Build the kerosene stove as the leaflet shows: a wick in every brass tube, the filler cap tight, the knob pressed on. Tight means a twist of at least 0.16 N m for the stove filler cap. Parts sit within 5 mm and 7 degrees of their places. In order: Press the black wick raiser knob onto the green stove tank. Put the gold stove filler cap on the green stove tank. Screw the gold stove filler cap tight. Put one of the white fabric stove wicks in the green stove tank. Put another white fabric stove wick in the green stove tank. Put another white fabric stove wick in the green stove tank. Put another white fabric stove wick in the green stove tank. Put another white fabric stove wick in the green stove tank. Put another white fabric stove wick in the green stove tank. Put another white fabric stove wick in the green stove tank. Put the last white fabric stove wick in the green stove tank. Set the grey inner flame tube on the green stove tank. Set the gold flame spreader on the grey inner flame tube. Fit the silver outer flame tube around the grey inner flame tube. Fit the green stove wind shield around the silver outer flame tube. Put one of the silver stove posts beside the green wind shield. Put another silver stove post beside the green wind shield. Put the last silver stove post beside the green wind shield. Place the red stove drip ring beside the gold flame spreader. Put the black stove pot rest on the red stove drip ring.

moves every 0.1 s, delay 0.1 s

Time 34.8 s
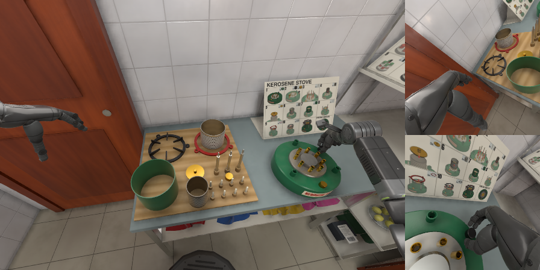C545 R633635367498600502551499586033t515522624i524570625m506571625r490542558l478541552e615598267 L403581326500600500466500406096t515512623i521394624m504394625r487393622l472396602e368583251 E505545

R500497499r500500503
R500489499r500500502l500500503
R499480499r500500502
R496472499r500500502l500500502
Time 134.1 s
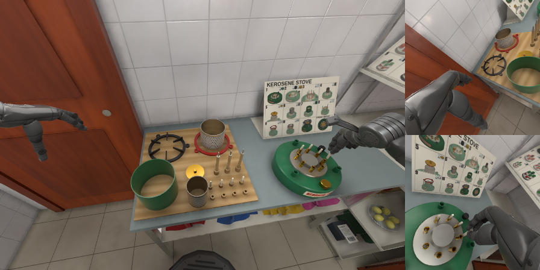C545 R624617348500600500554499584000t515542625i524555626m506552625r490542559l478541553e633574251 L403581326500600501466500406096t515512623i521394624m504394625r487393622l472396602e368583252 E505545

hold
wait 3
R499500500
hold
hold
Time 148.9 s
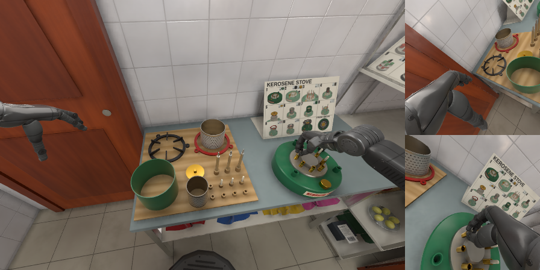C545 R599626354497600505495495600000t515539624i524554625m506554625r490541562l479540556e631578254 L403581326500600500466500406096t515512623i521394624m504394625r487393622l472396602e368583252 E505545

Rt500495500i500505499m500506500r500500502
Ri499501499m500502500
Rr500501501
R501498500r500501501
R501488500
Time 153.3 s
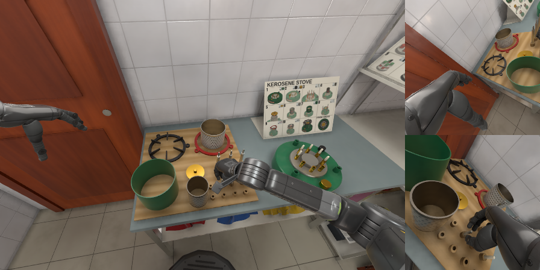C545 R519643331500600500457500590015t515532624i523562625m506562625r490540566l478539560e602605278 L403581326500600500466500406096t515512623i521394624m504394625r487393622l472396602e368583252 E505545

Rm500495500
Rt500505500i500496500m500495500
Rt500504500i500496500m500495500
Rt500504500i500496500m500495500
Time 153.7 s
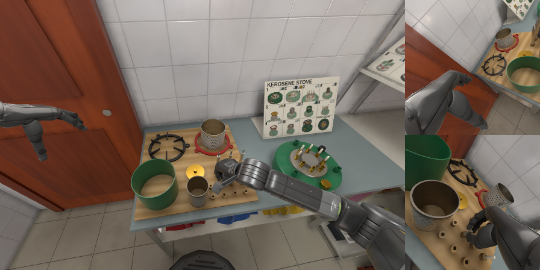C545 R519643331500600500457500590006t515537624i524558625m506557625r490540566l478539560e602605278 L403581326500600500466500406096t515512623i521394624m504394625r487393622l472396602e368583252 E505545

Rt500504500i500496500m500495500
Rt499500500i500495500
Rt500504499i500499500m500498499
Rt500508497i499498499m499497498r500500498l501501498
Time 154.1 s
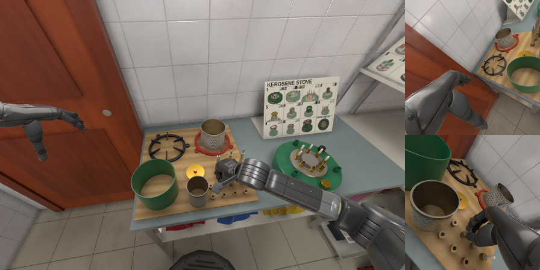C545 R519643331500600500457500590000t515538625i524553626m507552626r490540566l478539560e602605278 L403581326500600500466500406096t515512623i521394624m504394625r487393622l472396602e368583252 E505545

R501498500r500500497
R501487500t500509497i499496498m500496498r500500497l501500497
R503475500r500500497l500500497
R509464501t500505499i499497499m500498499r500500497e508482509
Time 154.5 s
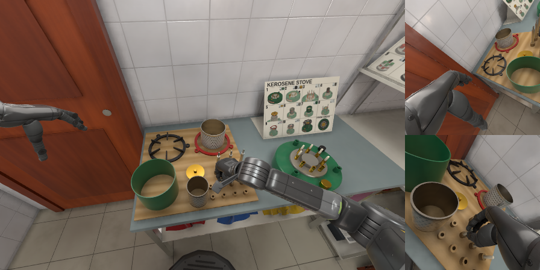C545 R519641331500600500457500590000t515541624i524554625m506551625r490540563l479539557e602604278 L403581326500600500466500406096t515512623i521394624m504394625r487393622l472396602e368583252 E505545

R518462501500502500500r500501498l500501498
R531467503500509500500
R543476503499517500500
R558483505499523500500
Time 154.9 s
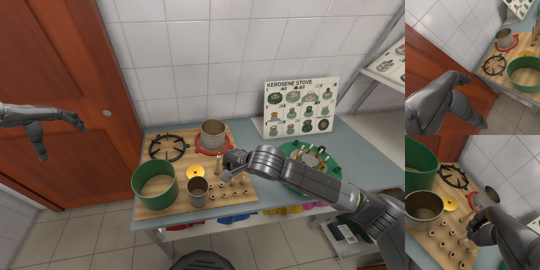C545 R527628331500600501463499593000t515541624i524555626m506551625r490541560l479540555e607598280 L403581326500600500466500406096t515512623i521394624m504394625r487393622l472396602e368583252 E505545

R569485506500525500500
R575486507500526500500t501506498i499496499m500498499r500501499
R576485506500526500500e533474468
R575485507500525500500l500500499e529472470
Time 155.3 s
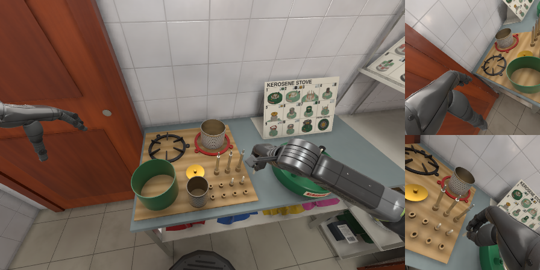C545 R548623334500600500491500600000t515541624i524555626m506551625r490541560l479540555e618592270 L403581326500600500466500406096t515512623i521394624m504394625r487393622l472396602e368583252 E505545

R575485507500525500500t500505498e526472470
R576485507500526500500t500504499e521474472
R575485507500526500500e517476475
R575485507500526499500l500500501e513478479
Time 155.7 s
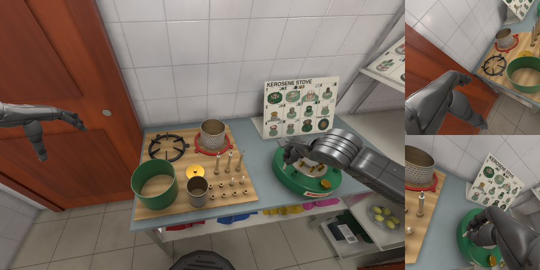C545 R580617337499600501528500596000t515541624i524555626m506550625r490542559l479540554e628581258 L403581326500600501466501406096t515512623i521394624m504394625r487393622l472396602e368583252 E505545

R574486507500525499500r499499501
R568487506500524500500
R560490506500522500500
R545497504500517500500t501505498
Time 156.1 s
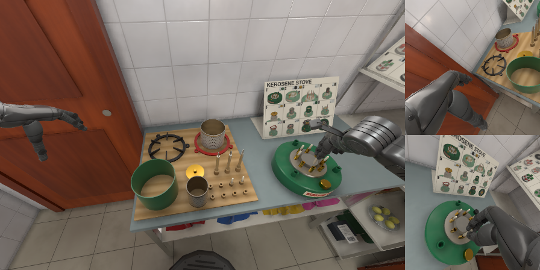C545 R607612339499600501557500582000t515541625i524554626m506550625r490541560l478540555e633574251 L403581326500600501466501406096t515512623i521394624m504394625r487393622l472396602e368583252 E505545

R531505503500510499500r500500499
R516515501500504499500t501506498l501500499
R507520501t500505499
R502515500l501500500
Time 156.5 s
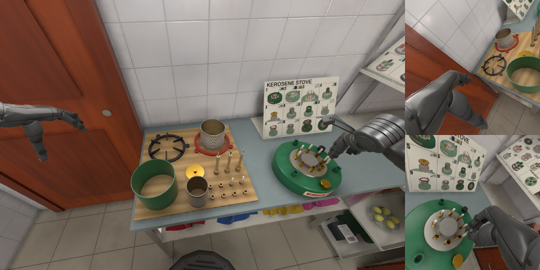C545 R618615340500600500567500574000t515541624i524555626m506550625r490541560l478540554e633573249 L403581326500600501466500406096t515512623i521394624m504394625r487393622l472396602e368583252 E505545

R500507500r500500501
hold
hold
hold
hold
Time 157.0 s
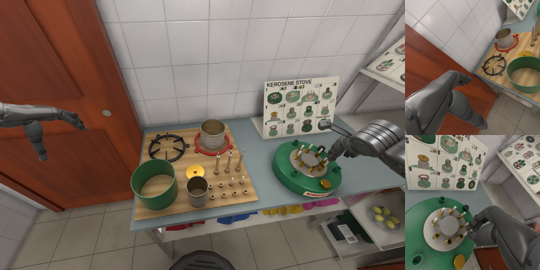C545 R618618340500600501567499574000t515541625i524555626m506550625r490541560l479540554e633574249 L403581326500600501466500406096t515512623i521394624m504394625r487393622l472396602e368583252 E505545

R499500501
hold
hold
R500499500
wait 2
R500500499502501501500
R500501497505501502500
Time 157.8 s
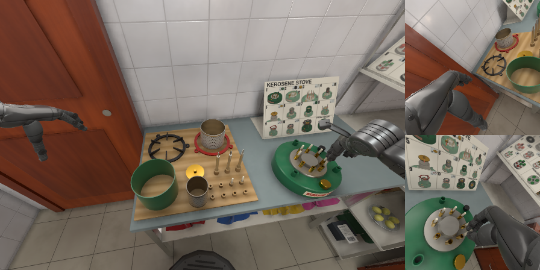C545 R617618340500600501567499574000t515541625i524555626m506550625r490541560l479540554e633574249 L403581326500600501466500406096t515512623i521394624m504394625r487393622l472396602e368583252 E505545

R500502495507500503500
R499503495506499503500
R499504497
R499505499501500501500
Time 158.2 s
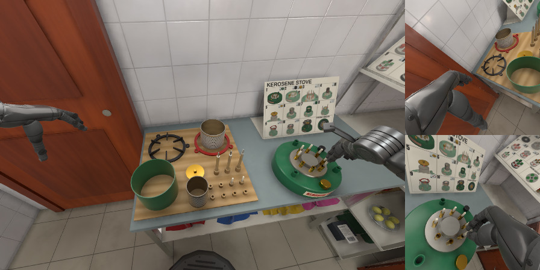C545 R617619339497600508567496574000t515541625i524555626m506550625r490541560l479540554e634572244 L403581326500600500466500406096t515512623i521394624m504394625r487393622l472396602e368583252 E505545

R500506500
R500507501
R501507501
R500506500
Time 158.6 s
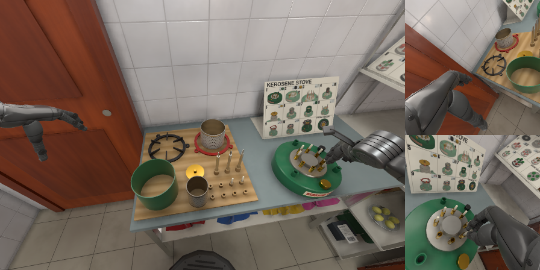C545 R617621339496600509567496574000t515541625i524555626m506550625r490541560l479540554e635572244 L403581326500600501466500406096t515512623i521394624m504394625r487393622l472396602e368583252 E505545

R500506500
R500506500
R500506500
R500506500
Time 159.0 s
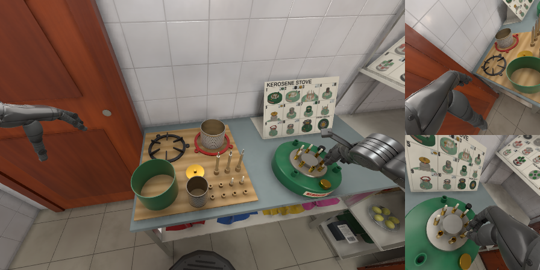C545 R617623339496600509567496574000t515541625i524555626m506550625r490541560l479540554e634573244 L403581326500600501466500406096t515512623i521394624m504394625r487393622l472396602e368583252 E505545

R500506500
R500506500
R500504500
hold
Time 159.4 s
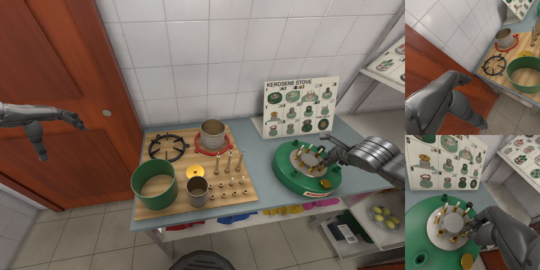C545 R617626339496600509567496574000t515541625i524555626m506550625r490541560l479540554e634573244 L403581326500600501466500406096t515512623i521394624m504394625r487393622l472396602e368583252 E505545

hold
hold
Rt501503499i500498499m500499500l500500501
Rt500498499i500501499m500504500r500500502l500500502
Rt500493500i500506500m500510501r500498503l500499504
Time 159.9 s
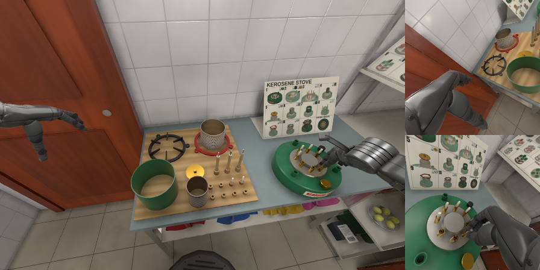C545 R617626339496600509567496574000t515541625i524555626m506551625r490541561l479540555e634573244 L403581326500600501466500406096t515512623i521394624m504394625r487393622l472396602e368583252 E505545

Rt500491500i500506500m500511501r500498504l500499504
Ri500506500m500510501r500499503
hold
Ri500501500m500501500r500501501
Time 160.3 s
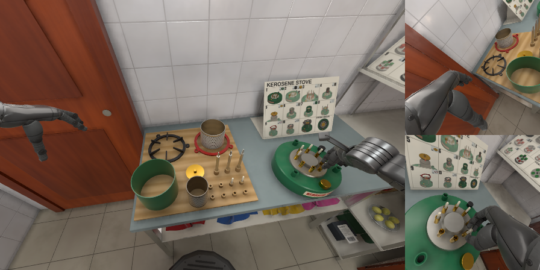C545 R617626339496600509567496574013t515533624i524561626m506561626r490539565l478539559e634573244 L403581326500600501466500406096t515512623i521394624m504394625r487393622l472396602e368583252 E505545

Rr500501501
R500493500
R499482500m500499500
R495475500
R488477500500498500500
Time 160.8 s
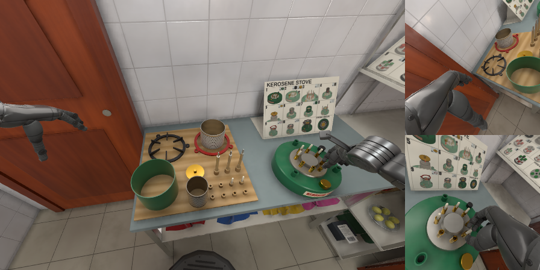C545 R617624339496600509567496574015t515532624i524562626m506562626r490540566l478539559e634573244 L403581326500600501466500406096t515512623i521394624m504394625r487393622l472396602e368583252 E505545

R475487498499492500500
R460496498499485499500
R446505496499479498500e496509510
R434510496499476498500e493515516
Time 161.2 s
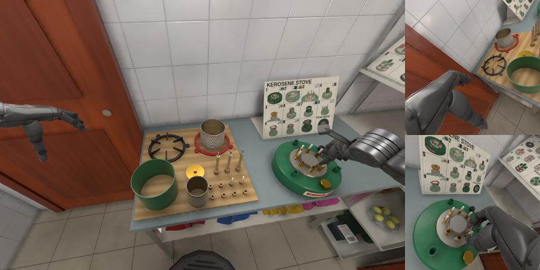C545 R609618338496600508560496580015t515532624i524562626m506562626r490540566l478539559e634573245 L403581326500600501466500406096t515512623i521394624m504394625r487393622l472396602e368583252 E505545

R428511495499474498500
R424511495498473499500
R424511495498473498500
R425511495498474498500
